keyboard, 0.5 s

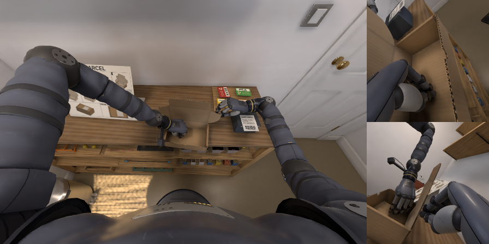R 175 516 385, -71 70 -7, -71 -71 5, 0, tips 12 49 121, 21 49 125, 2 49 125, -12 51 122, -27 53 109. L -20 630 334, -1 100 9, -99 0 -17, 0, tips 13 -49 121, 21 -46 124, 5 -52 125, -13 -51 122, -28 -53 109. Base. Head 0 56. Camera 1466, 0 83 56, 100 0 0

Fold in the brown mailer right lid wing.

R> a3 f2 s12 i2 thumb 1 1 -1
